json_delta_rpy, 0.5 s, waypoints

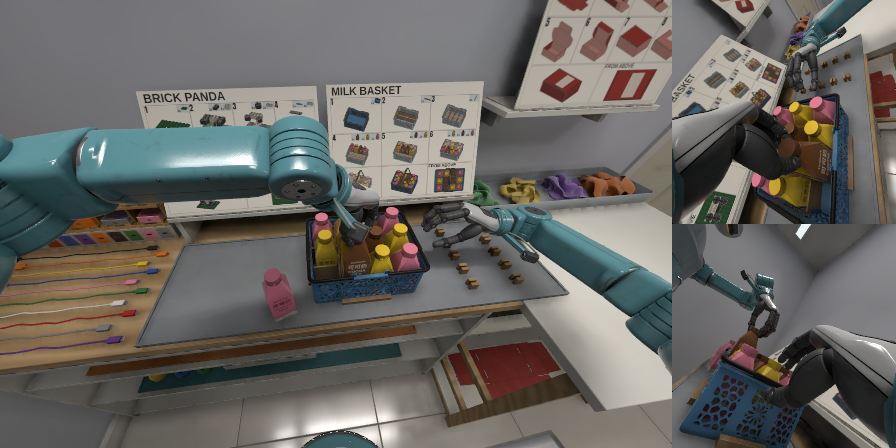R 483 -302 135, 5 84 -55, 24 52 82, 44, tips 15 17 124, 21 76 126, 4 76 125. L 452 -104 203, 3 1 -100, -64 77 -1, 21, tips 16 -28 124, 21 -66 125, 4 -62 125. Camera 170 -15 515, 71 -13 -69, -18 -98 0

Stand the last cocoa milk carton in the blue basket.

{"right": {"position": {"x": -0.1, "y": 0.0, "z": 0.0}, "thumb": {"thumb_x": -0.2, "thumb_y": 0.1, "thumb_z": 0.0}, "index": {"index_x": 0.5, "index_y": -0.1, "index_z": -0.5}, "middle": {"middle_x": 0.1, "middle_y": 0.4, "middle_z": -0.1}}, "left": {"position": {"x": 0.2, "y": -0.8, "z": -4.6}, "grip": 0.07, "thumb": {"thumb_x": 3.0, "thumb_y": -27.1, "thumb_z": -10.1}, "index": {"index_x": -1.0, "index_y": 19.9, "index_z": -7.0}, "middle": {"middle_x": 0.8, "middle_y": 9.1, "middle_z": -3.9}}}
